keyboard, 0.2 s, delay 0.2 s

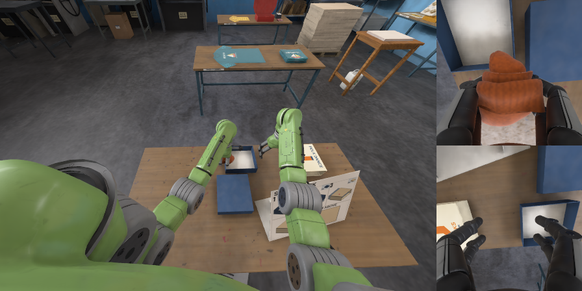R 282 645 438, 0 100 0, -100 0 4, 90, tips 18 -53 147, 18 53 147, -18 53 147, -18 -53 147. L 33 708 439, -1 100 0, -9 0 -100, 24, tips 18 24 146, 18 -16 147, -18 -19 147, -18 18 147. Base. Camera 838, 0 79 61, 100 0 0

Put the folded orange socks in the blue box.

R> d25 f1 L> d22 f1 w16 q1 l1 x2
